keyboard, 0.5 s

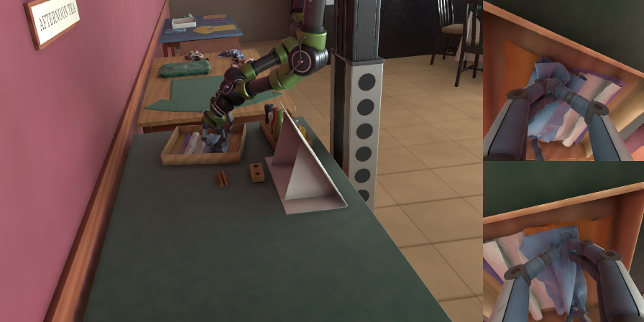R -132 705 1815, -1 100 -7, 98 -1 -18, 13, tips 0 -16 145, 12 14 146, -12 15 147. L -167 698 1637, -17 98 8, -97 -15 -21, 0, tips 0 -3 143, 12 -14 147, -12 -15 144. Base. Camera 743, -3 42 90, 100 7 0

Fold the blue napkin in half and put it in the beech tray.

R> a1 q1 z3 thumb 0 -2 0 index 0 2 1 middle 0 2 0
